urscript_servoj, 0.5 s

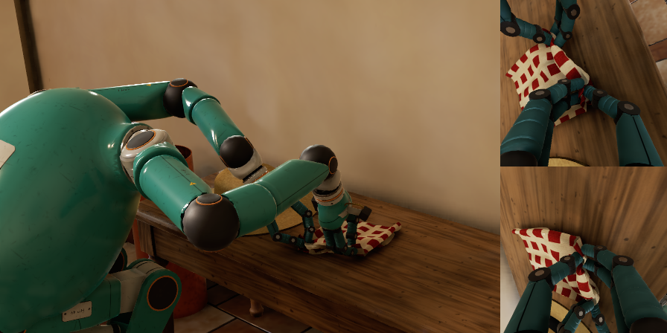R joints -23 68 69 127 -93 67 1, 423 -495 492, 41 7 -91, -89 -19 -41, 0, tips 0 -9 145, 12 5 147, -12 5 146. L joints 147 -4 -89 78 -115 54 -80, 396 -390 487, 23 -55 -80, -85 28 -44, 0, tips 0 8 144, 12 -7 145, -12 -7 146. Torso joints 21. Camera -742 -1545 1243, 62 71 -34, 73 -68 -8
servoj([-0.4013, 1.1784, 1.2048, 2.2233, -1.6295, 1.1752, 0.0228]) # right
rq_move(255) # right
set_thumb([0.000, -0.009, 0.145]) # right
set_index([0.012, 0.005, 0.147]) # right
set_middle([-0.012, 0.005, 0.146]) # right
servoj([2.5691, -0.0686, -1.5592, 1.3535, -2.0038, 0.9434, -1.3940]) # left
rq_move(255) # left
set_thumb([0.000, 0.008, 0.144]) # left
set_index([0.012, -0.007, 0.145]) # left
set_middle([-0.012, -0.007, 0.146]) # left
set_torso([0.021])

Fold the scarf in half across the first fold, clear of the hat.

servoj([-0.4029, 1.1553, 1.1960, 2.2305, -1.6324, 1.1655, 0.0067]) # right
set_thumb([0.000, -0.003, 0.142]) # right
set_index([0.012, 0.002, 0.144]) # right
set_middle([-0.012, 0.003, 0.144]) # right
servoj([2.5729, -0.0886, -1.5643, 1.3418, -2.0008, 0.9572, -1.3924]) # left
set_thumb([0.000, 0.011, 0.144]) # left
set_index([0.012, -0.010, 0.145]) # left
set_middle([-0.012, -0.010, 0.146]) # left
